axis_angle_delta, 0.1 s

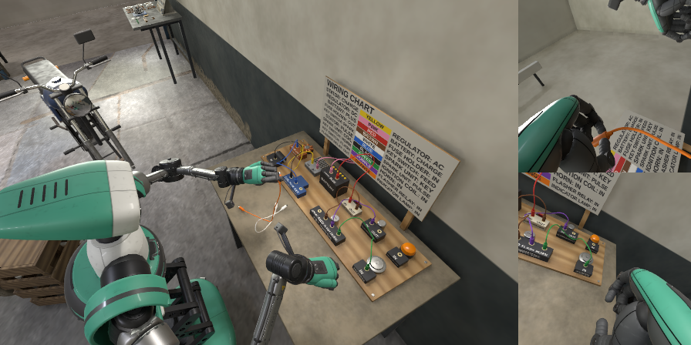R 530 -321 222, 2 8 -100, 97 -26 0, 14, tips 17 26 106, 17 68 108, 7 44 74, -10 41 66, -21 39 59. L 597 -8 298, 91 -31 -29, -4 62 -78, 0, tips 17 -37 105, 18 -57 107, 6 -45 63, -10 -43 56, -22 -42 51. Base. Camera 299 -555 984, 25 65 -72, 89 -44 -8

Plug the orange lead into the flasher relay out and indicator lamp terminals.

right gripper: 1.5; thumb: 0.0 0.0 0.0; middle: 0.0 0.0 0.0; ring: 0.0 0.0 0.0; little: 0.0 0.0 0.1
left position: -0.1 -1.7 3.0; rotation: -0.13 -0.92 -0.37 8.1; thumb: 0.2 -1.5 -0.9; index: 0.4 1.6 -1.1; middle: 0.0 0.0 0.0; ring: 0.0 0.1 0.0; little: 0.1 0.0 0.0
base: 0.0 0.0 0.0
